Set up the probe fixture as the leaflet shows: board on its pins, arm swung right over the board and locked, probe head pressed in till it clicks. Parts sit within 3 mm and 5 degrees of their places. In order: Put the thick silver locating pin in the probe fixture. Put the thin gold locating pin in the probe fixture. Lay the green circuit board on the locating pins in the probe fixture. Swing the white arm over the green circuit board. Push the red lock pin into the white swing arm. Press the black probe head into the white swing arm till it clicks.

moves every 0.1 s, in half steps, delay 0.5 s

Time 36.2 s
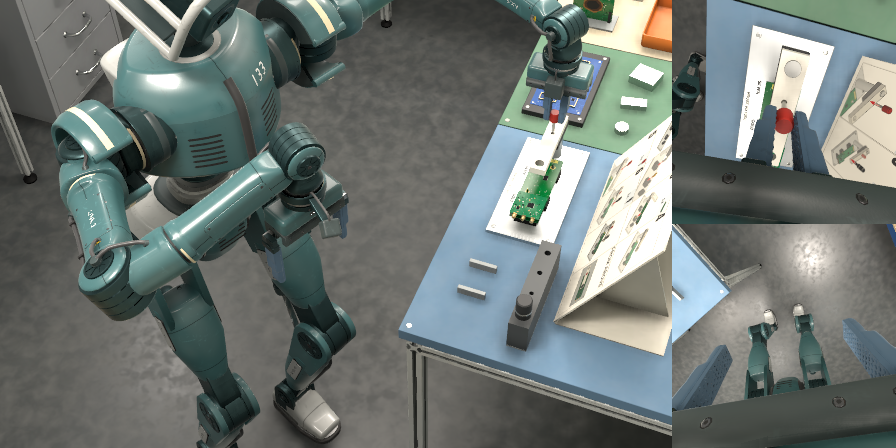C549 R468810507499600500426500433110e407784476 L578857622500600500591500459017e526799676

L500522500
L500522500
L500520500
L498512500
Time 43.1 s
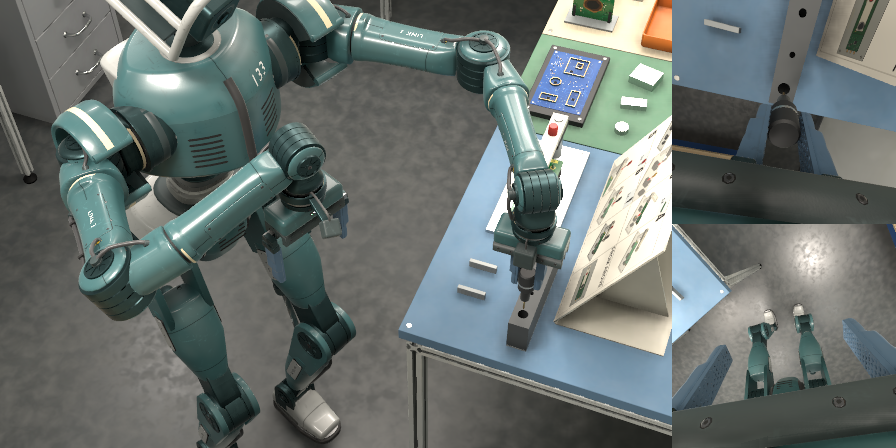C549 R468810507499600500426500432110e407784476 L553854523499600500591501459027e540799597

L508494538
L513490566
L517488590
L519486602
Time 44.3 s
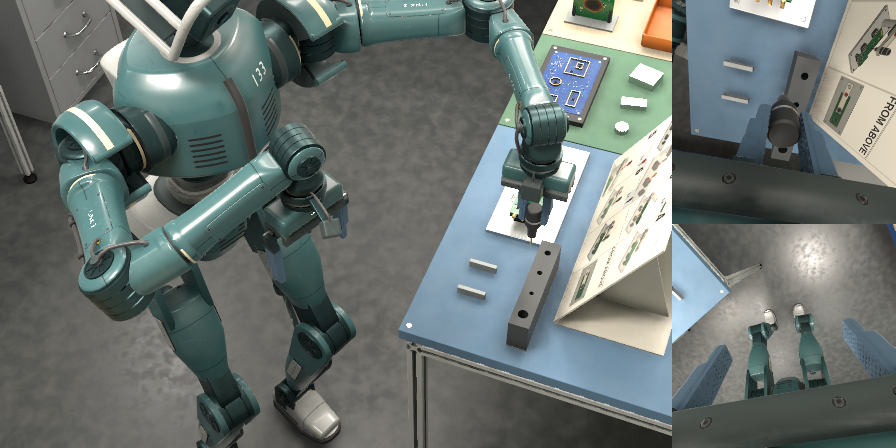C549 R468810507499600500426500433110e406784476 L561849560500600499591500459027e545798634

L519486598
L515494580
L511504556
L506524530
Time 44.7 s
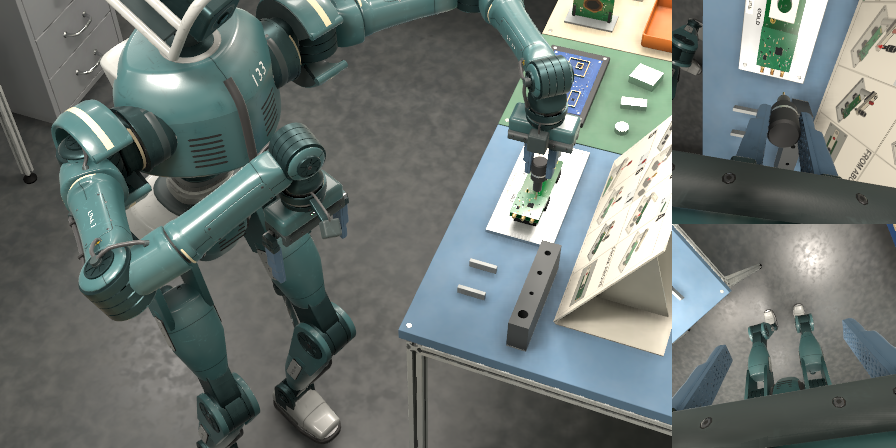C549 R468810507499600500426500433110e406784476 L565846581500600500591500459027e541798650

L502542510
L500546500
L500538500
L500520500
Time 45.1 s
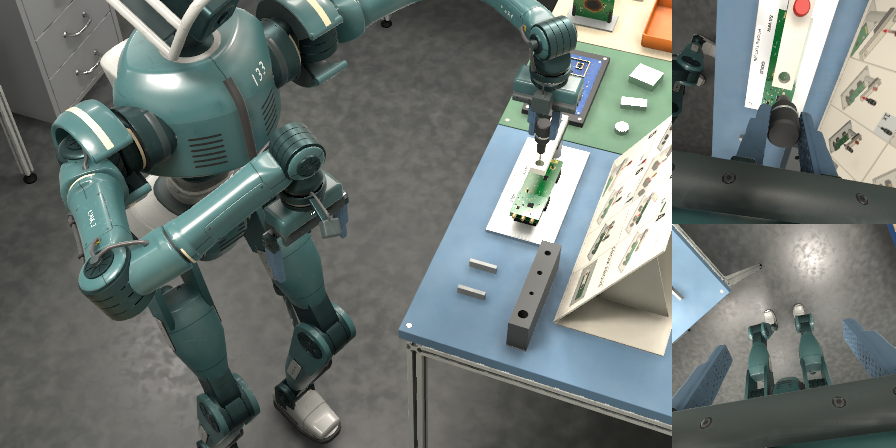C549 R468810507500600500426500433110e406784476 L569845601500600500591500459027e533798667

L500506500
hold
hold
L500506500
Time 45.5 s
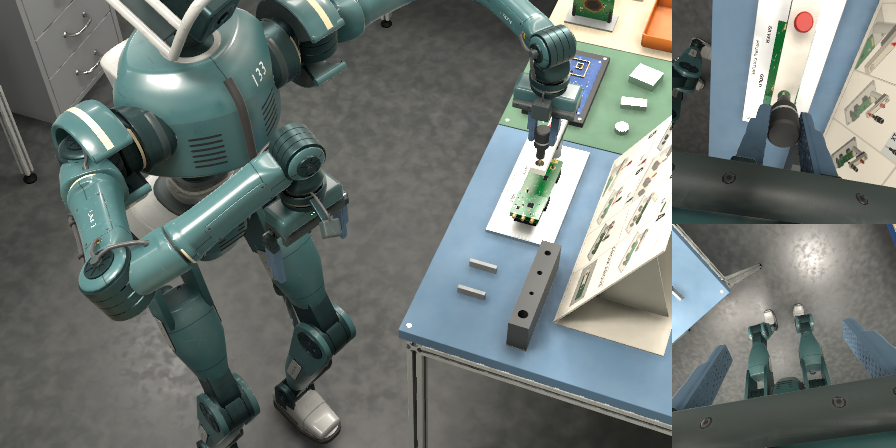C549 R468810507499600500426500433110e407784476 L569854603499600500591500459027e532799668

L500512500
L500516500
L500516500
L500516500
L500520500
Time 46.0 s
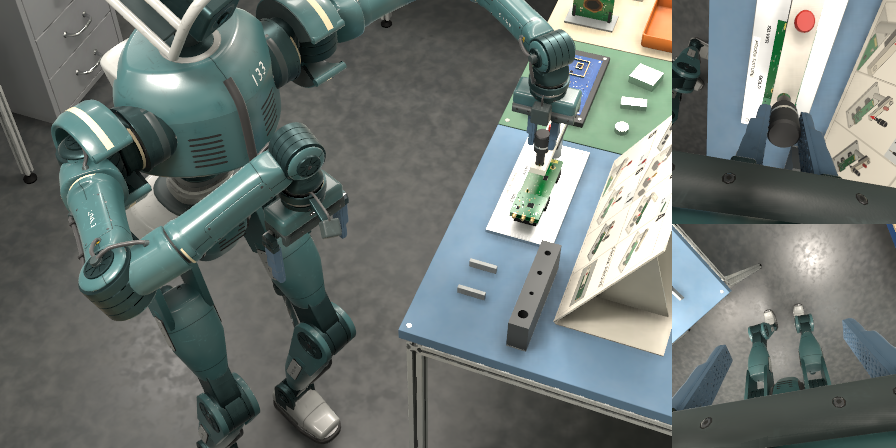C549 R468810507500600500426500432110e407784476 L569855603500600500591500459027e532799668

L500518500
hold
hold
hold
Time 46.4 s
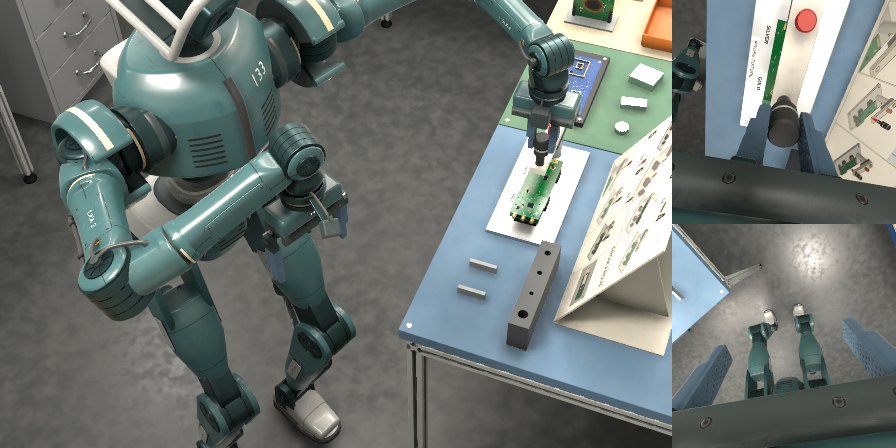C549 R468810507500600500426500432110e407784476 L569857603500600500591500460027e532800668

L500516500
L500524500
L500530500
L500530500
L500530500
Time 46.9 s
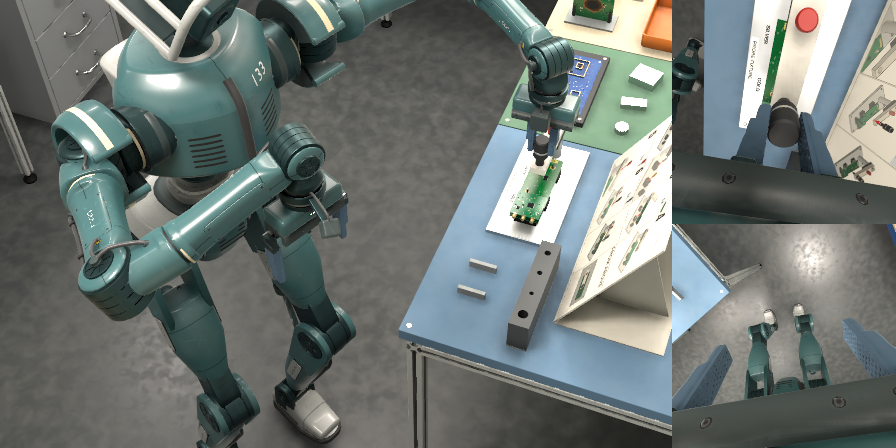C549 R468810507500600500426500432110e407784476 L569858602500600500591500460027e532800668

L498528500
hold
hold
hold
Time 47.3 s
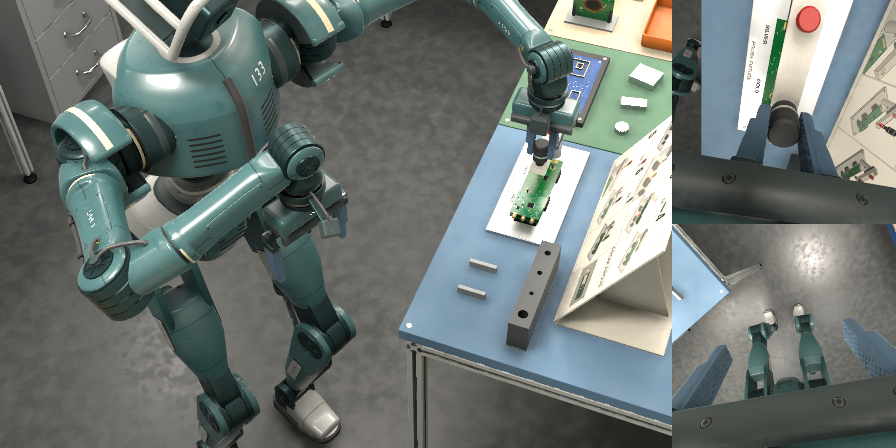C549 R468810507500600500426500433110e407784476 L569862602500600500591500460027e532800668

L500508500
L500500500
L500498500
hold
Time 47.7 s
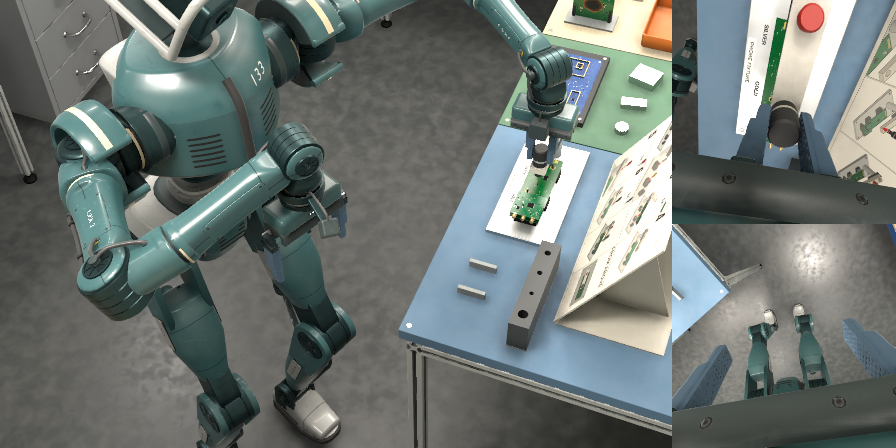C549 R468810507500600500426500432110e407784476 L569864602500600500591500459027e532800668

hold
hold
L500498500500500500515
L500498500500500500513
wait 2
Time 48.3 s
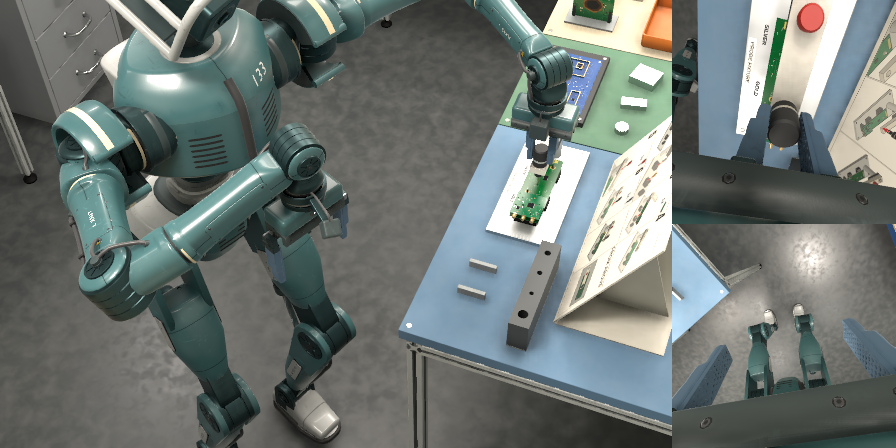C549 R468810507499600500426500433110e407784476 L569864602500600500591500459027e532800668

L500492500
L500478500
L498460500
L498444500
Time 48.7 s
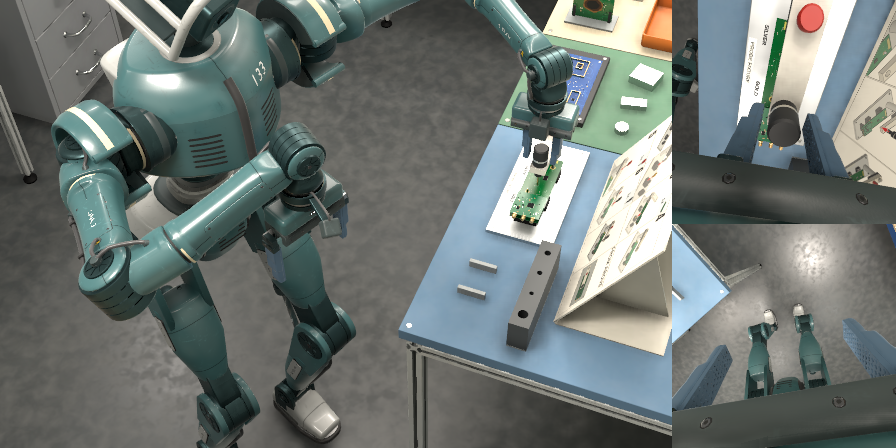C549 R468810507500600500426500432110e407784476 L569863602500600500591500459040e532800668

L490438504
L472442512
L452452521500500502500
L434466529
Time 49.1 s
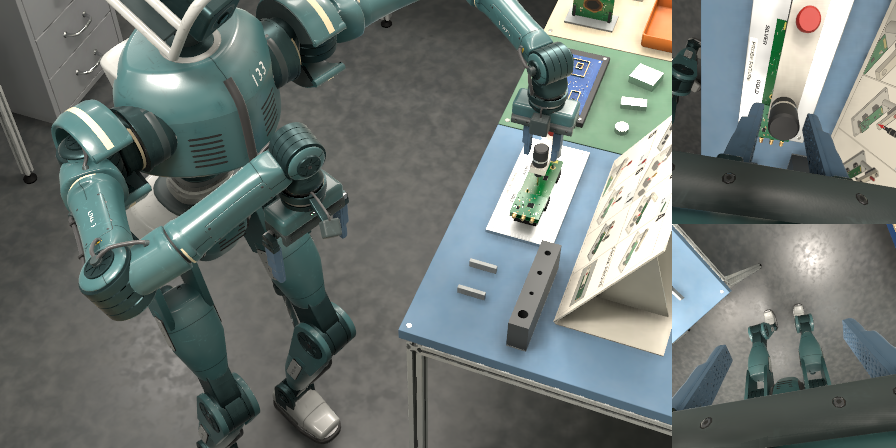C549 R468810507499600500426500432110e407784476 L569858602500600500591500459040e532800668

L426474533
Re502500500 L426476533e460506542
L440480525
L460488516
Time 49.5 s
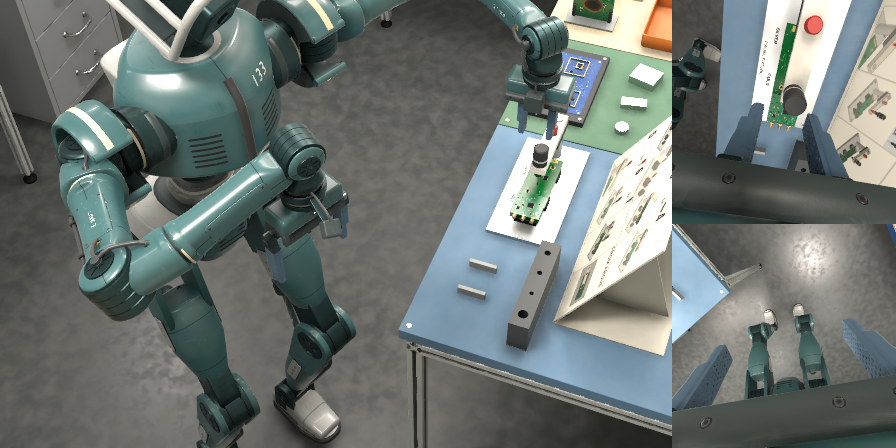C549 R468810507499600500426500432110e407784476 L563846605500600500591500459040e529799672

L478494508
hold
L498500500
hold
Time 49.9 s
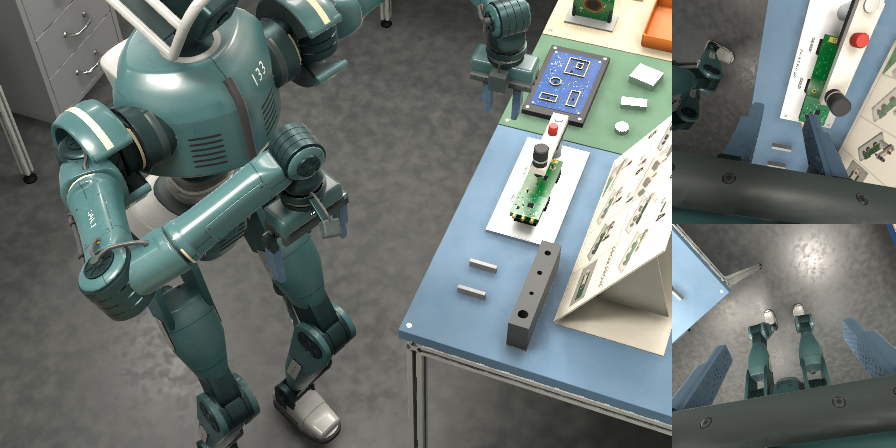C549 R468810507499600500426500433110e407784476 L550841611500600500591500459040e523799680

hold
hold
hold
hold
